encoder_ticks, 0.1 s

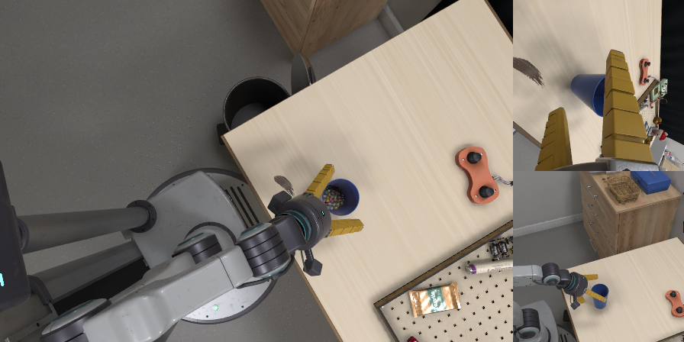R joints 4 -26 131 35 -90, 364 -21 843, 64 -5 -76, 76 -5 65, 101. Torso joints 148. Camera 236 60 1554, 4 7 -100, 86 -50 0
2095,1757,3536,2443,1022,101,148

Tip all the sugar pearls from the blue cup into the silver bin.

2099,1757,3615,2312,1019,101,148
